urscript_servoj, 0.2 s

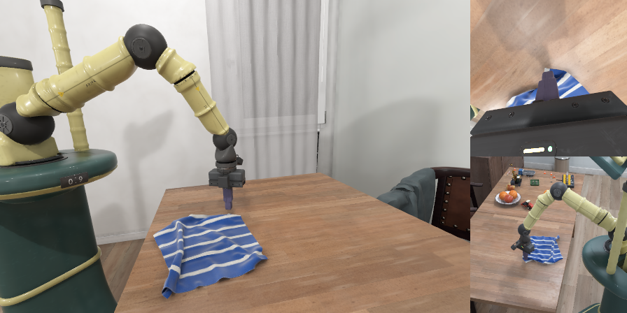R joints -31 60 20 94 -33 33 -40, 442 368 37, -1 0 -100, 94 34 -1, 0. Torso joints 680. Camera 847 -144 339, -57 80 -21, 82 57 -5
servoj([-0.5368, 1.0433, 0.3515, 1.6321, -0.5724, 0.5764, -0.7023])
rq_move(255)
set_torso([0.680])

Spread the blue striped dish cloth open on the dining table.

servoj([-0.5411, 1.0546, 0.3474, 1.6251, -0.5745, 0.5711, -0.6998])
rq_move(254)
